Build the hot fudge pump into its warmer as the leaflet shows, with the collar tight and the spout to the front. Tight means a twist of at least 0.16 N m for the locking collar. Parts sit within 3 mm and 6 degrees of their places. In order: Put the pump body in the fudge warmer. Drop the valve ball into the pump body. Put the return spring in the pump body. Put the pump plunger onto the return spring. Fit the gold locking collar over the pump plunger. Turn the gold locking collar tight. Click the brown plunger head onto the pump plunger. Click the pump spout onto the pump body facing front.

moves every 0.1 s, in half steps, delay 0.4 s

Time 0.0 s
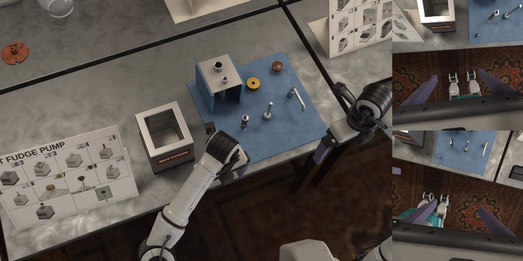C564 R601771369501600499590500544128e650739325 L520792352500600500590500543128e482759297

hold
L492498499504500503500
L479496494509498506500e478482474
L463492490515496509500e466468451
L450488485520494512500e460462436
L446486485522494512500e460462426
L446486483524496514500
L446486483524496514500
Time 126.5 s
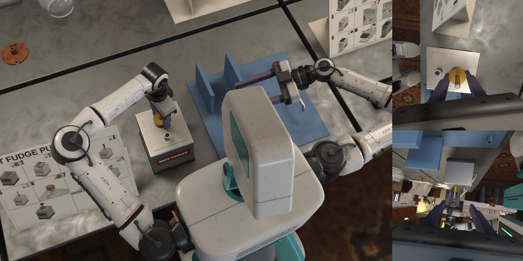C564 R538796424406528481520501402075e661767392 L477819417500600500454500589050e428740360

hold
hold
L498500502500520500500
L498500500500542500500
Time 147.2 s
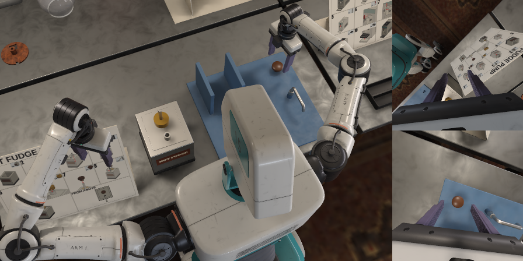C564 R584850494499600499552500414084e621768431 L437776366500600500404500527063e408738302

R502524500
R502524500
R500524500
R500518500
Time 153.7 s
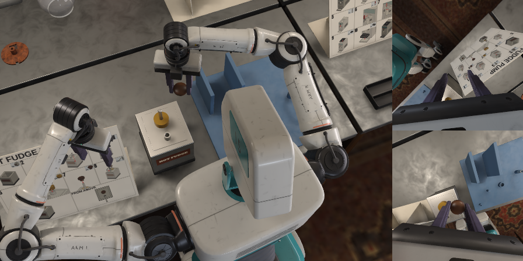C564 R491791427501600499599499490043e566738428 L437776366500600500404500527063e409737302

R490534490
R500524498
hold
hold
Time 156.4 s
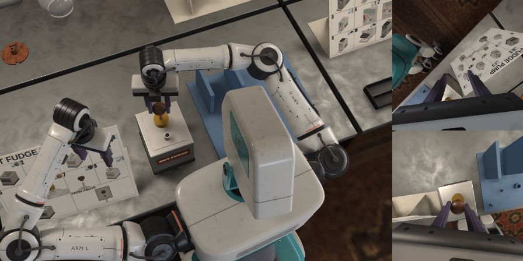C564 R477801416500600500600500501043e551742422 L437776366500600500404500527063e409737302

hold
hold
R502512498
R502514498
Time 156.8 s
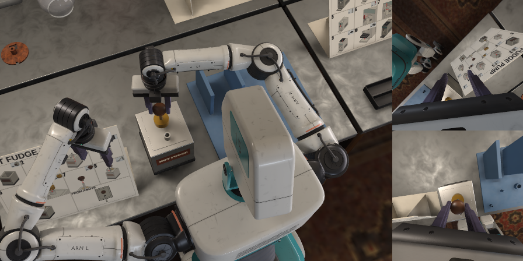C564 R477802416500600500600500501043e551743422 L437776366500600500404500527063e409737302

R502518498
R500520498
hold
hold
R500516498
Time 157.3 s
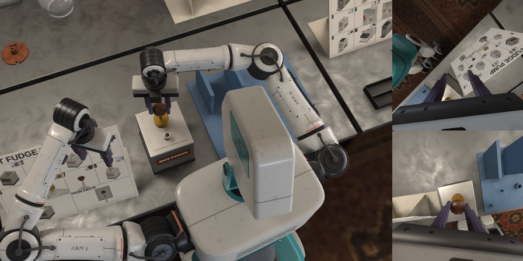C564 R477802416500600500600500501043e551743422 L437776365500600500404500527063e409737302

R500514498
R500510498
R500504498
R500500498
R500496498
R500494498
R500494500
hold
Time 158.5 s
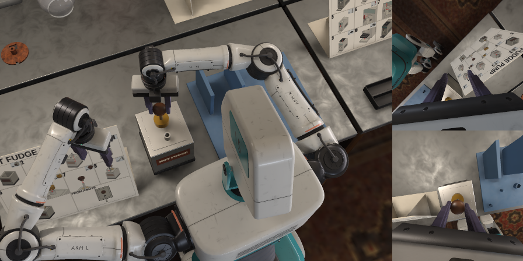C564 R477802416501600499600499501043e551743422 L437776366500600500404500527063e409737302

hold
hold
hold
hold
hold
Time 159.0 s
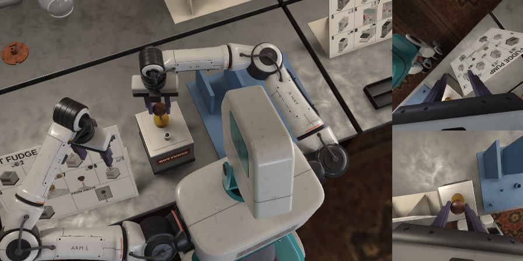C564 R477802416501600499600499501043e551743422 L437776366500600500404500527063e409737302

hold
R500480502
R502458502
R508444501500498500500
R519444505e514466492
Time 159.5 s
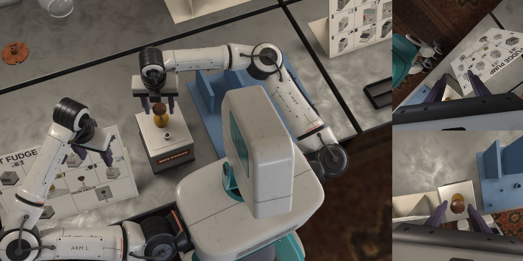C564 R477802416501600499600499501064e551743422 L437776366500600500404500527063e409737302

R540462515500498500500
R561486525500496500500
R574504527500494500500
R579514526500494500500
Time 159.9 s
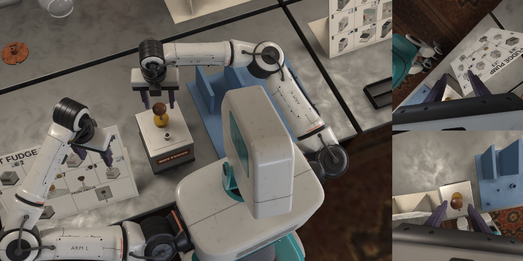C564 R479791417500600499600500502064e552737421 L437776366500600500404500527063e409738302

R576520527498494498500
R574524527498494498500
R572530527498492498500
R571532526500492498500
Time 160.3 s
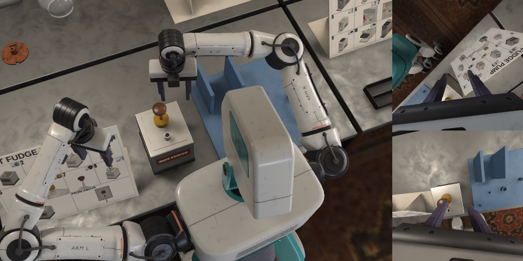C564 R492790422500600500600500505064e563736426 L437776366500600500404500527063e409738302

R574530529500494498500
R578528530498494500500
R578528530498492500500e577518501
R578532530500492498500
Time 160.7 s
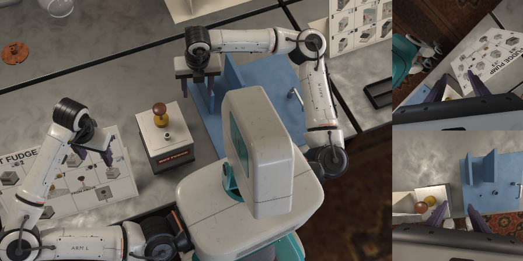C564 R508796429500600499599500511064e580741432 L437776366500600500404500527063e409738302

R576534529500494498500
R576536527500494498500
R576536529500492498500
R573536533500492500500
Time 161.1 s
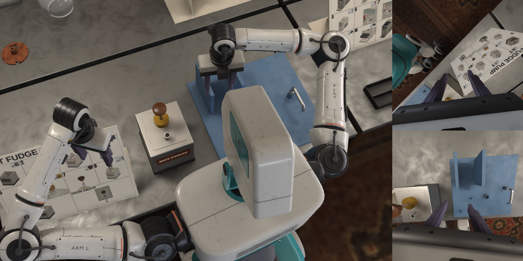C564 R528803437500600499599500517064e602747434 L437776366500600500404500527063e409738302

R575534533500494500500
R578534532500494498500
R578534530500492498500e558516471
R576534529500492498500
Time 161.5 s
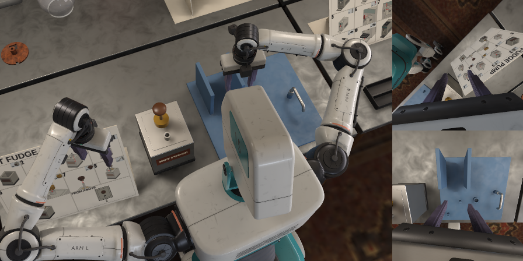C564 R542810443500600499598500522064e614752432 L437776366500600500404500527063e409738302

R576534529500494500500
R576536527500494500500
R576532529500494498500
R576532529500492498500
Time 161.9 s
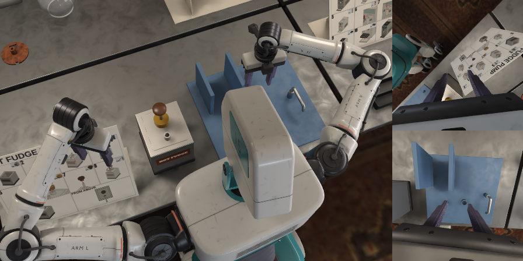C564 R560818450500600499596500528064e628757426 L437776366500600500404500527063e409737302

R572538529
R569544526500496500500
R559552522500496500500
R545560520
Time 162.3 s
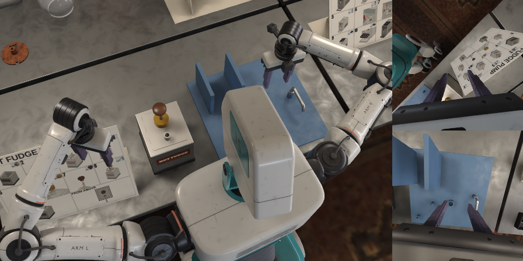C564 R577826457501600499595500533064e639762419 L437776366500600500404500527063e409737302

R532552516502500498500
R519536509
R510518504
R504506501
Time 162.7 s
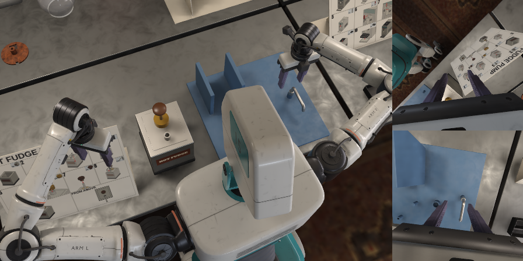C564 R592838463500600498593500536064e647766413 L437776366500600500404500527063e409737302

hold
hold
R500504500500500500482
R500510500
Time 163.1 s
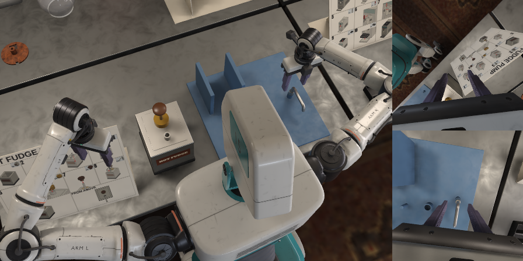C564 R595844464501600499593499536064e647767412 L437776366500600500404500527063e409737302

R500516500
R500520500
R500522500
R500522500
R502522498
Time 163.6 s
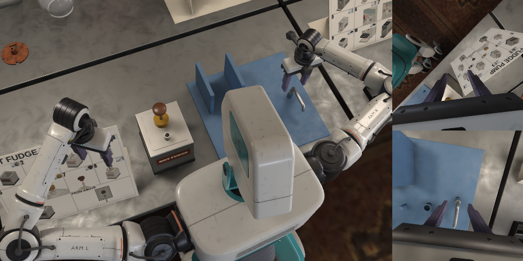C564 R595845464501600499593499536064e647767412 L437776366500600500404500527063e409737302

R502522498
R502522498e500496502
R500522498
R500518500
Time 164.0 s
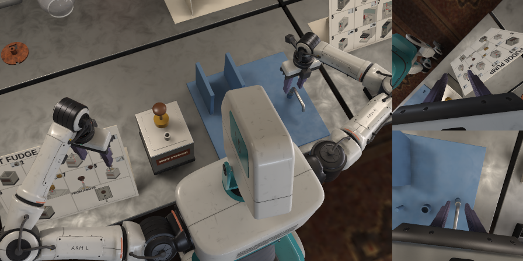C564 R595850464501600499593499536046e647768412 L437776366500600500404500527063e409737302

R502514500
hold
hold
hold
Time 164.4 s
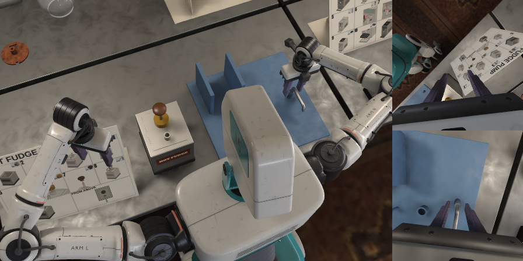C564 R595855464501600499593499536046e646768413 L437776366500600500404500527063e409737302

R498504500500500500460
R498506500500500500460
R500504500500500500460
R500502500
hold
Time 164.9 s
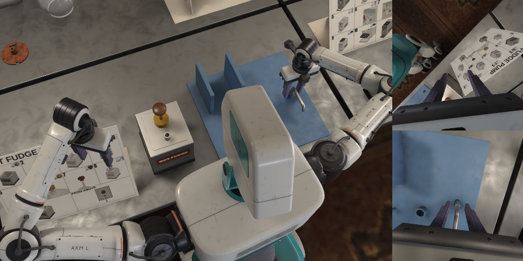C564 R595856464501600499593499536046e646769413 L437776366500600500404500527063e409737302

R500500500500500500475
hold
hold
hold
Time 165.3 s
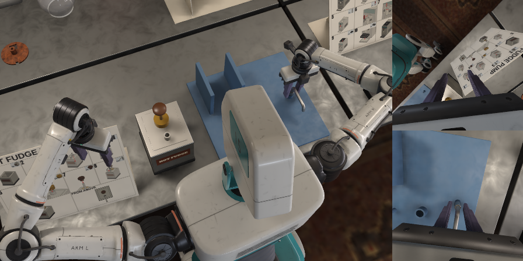C564 R595857464501600499593499536025e646769413 L437776366500600500404500527063e409737302

hold
R500480500
R500460500
R498446500
R490442496
R478446488
R465454480
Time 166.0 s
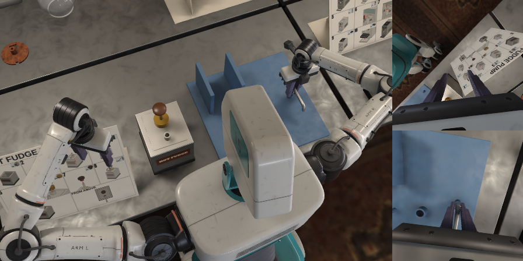C564 R595856464501600499593499536018e646768413 L437776366500600500404500527063e409737302

R452458473
R442458472498500500500
R440460469
R440460469
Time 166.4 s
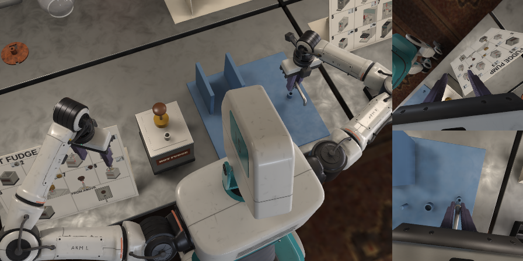C564 R592842462501600500593499536018e647766412 L437776366500600500404500527063e409737302

R442460470498500500500e474482524
R444462470
R443462468
R441460465498500502500
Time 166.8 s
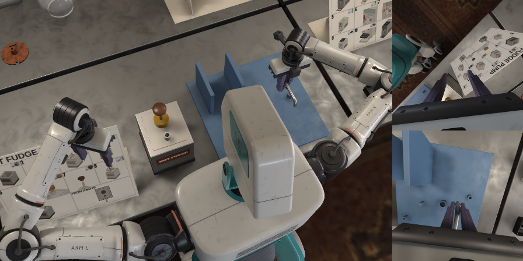C564 R581834456502600499593499536018e643765416 L437776366500600500404500527063e409737302

R445460468
R446460470498500500500
R446460470e457474523
R446462470498500500500
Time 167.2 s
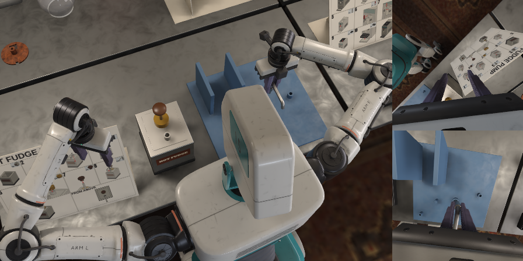C564 R568825449502600499593499536018e637761421 L437776366500600500404500527063e409737302

R444468470
R441474467
R439478465
R439480465
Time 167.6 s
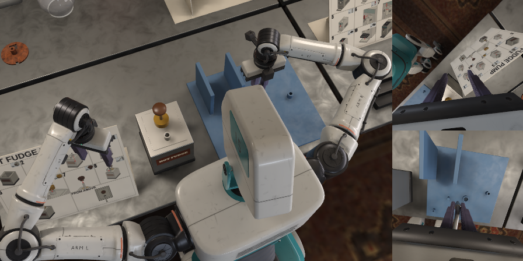C564 R556816442502600498593499536018e627756427 L437776366500600500404500527063e409737302

R437482465498500502500e443478514
R437484465
R437486463498500500500
R435486462
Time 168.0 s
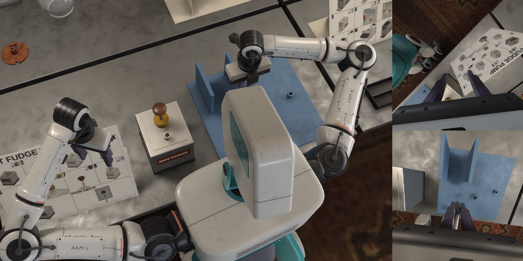C564 R543810434502600497593499536018e616752431 L437776366500600500404500527063e409737302

R433484462
R433486462e433480499
R435486464
R437484467
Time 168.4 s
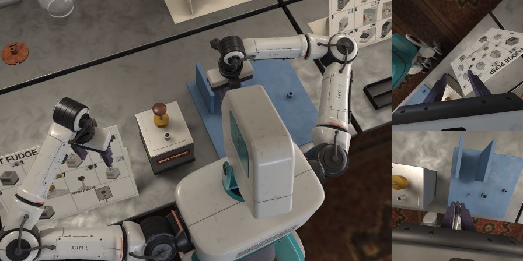C564 R529806426503600496593499536018e602748434 L437776366500600500404500527063e409737302

R434486468498500502500
R432492470
R432498470
R430500470
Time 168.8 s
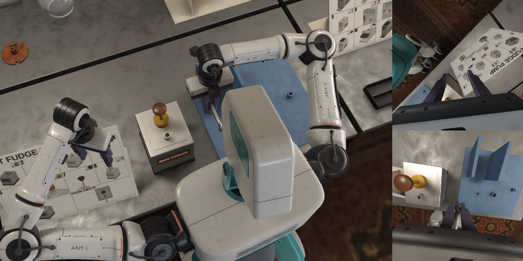C564 R512802416503600496593499536018e582743433 L437776366500600500404500527063e409737302

R430502472
R431506474e436494473
R441514476
R453520480
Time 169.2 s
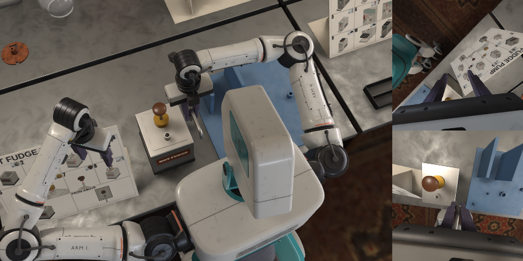C564 R497801409503600495593499536018e566742429 L437776366500600500404500527063e409737302

R475528490
R494530497
R502518500
hold
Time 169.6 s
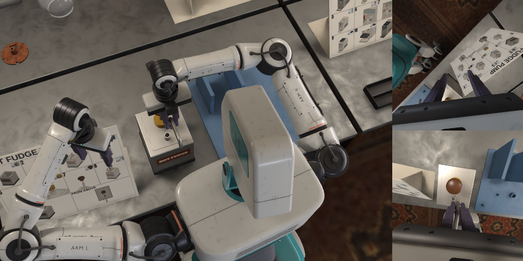C564 R483803403503600495593499536018e553742424 L437776366500600500404500527063e409737302

hold
R500502498
R502504498
R502506500502502500500
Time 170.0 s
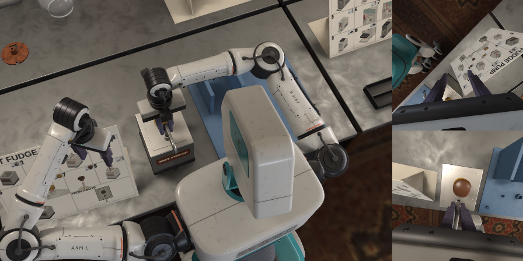C564 R482808402502600495593500536018e553744424 L437776366500600500404500527063e409737302

R502508500
R502510500
R500510500
R500508500
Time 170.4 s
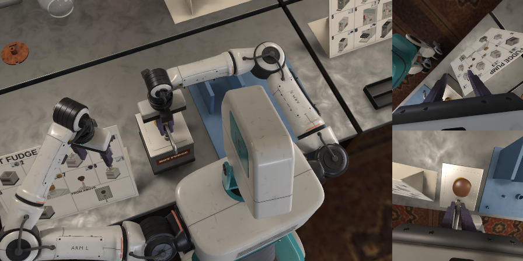C564 R482809402502600496594500535018e553745424 L437776366500600500404500527063e409737302

R502508500
R502510500
R502512498
R502510498
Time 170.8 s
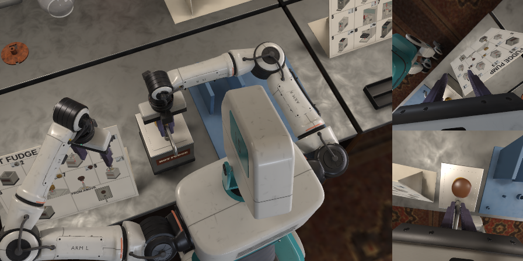C564 R482811402502600496594499535018e553745424 L437776366500600500404500527063e409737302

R502506498
R502506498
R502506498
hold
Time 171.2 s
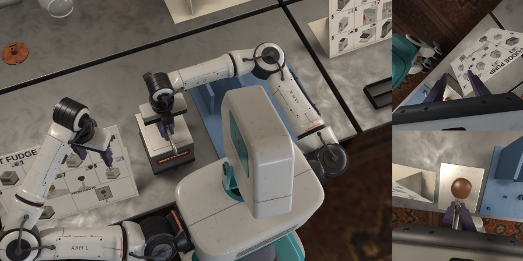C564 R482813402502600496594500535018e553746425 L437776366500600500404500527063e409737302

hold
hold
R500502498
hold
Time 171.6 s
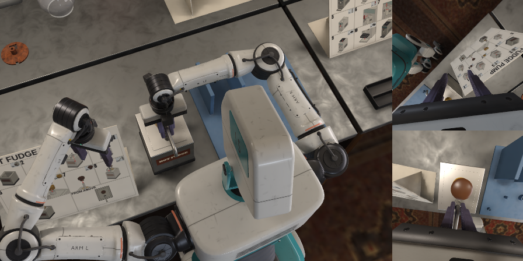C564 R482814402502600496594500535018e553747425 L437776366500600500404500527063e409737302

R502504498
R502508498
R502510500
R502508500
R502508500
R502508500
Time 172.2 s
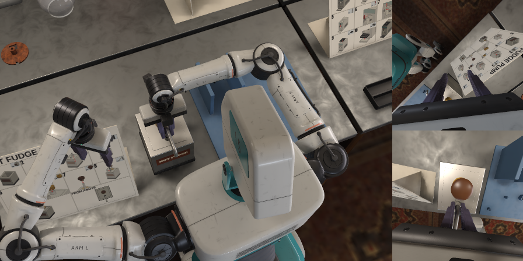C564 R482814402502600496594500535018e553747425 L437776366500600500404500527063e409737302

R502510500
R502512500
R502514500
hold
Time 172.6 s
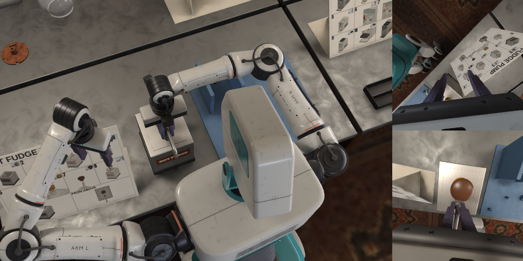C564 R482816402502600496594500535018e553748425 L437776366500600500404500527063e409737302

hold
R502512500
R500510500
R500506500
R500500500
R502498500
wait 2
R502500500500500500540
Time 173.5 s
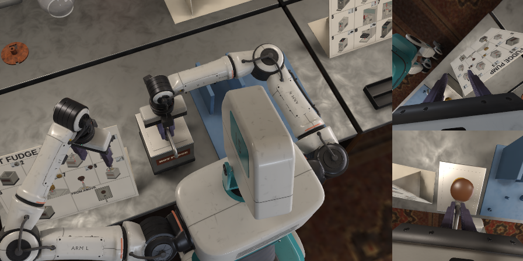C564 R482816402502600496594500535018e553748425 L437776366500600500404500527063e409737302

R502502500500500500540
R502502500500500498540
R502502500500500498540
R498502500500500500532
R498500500
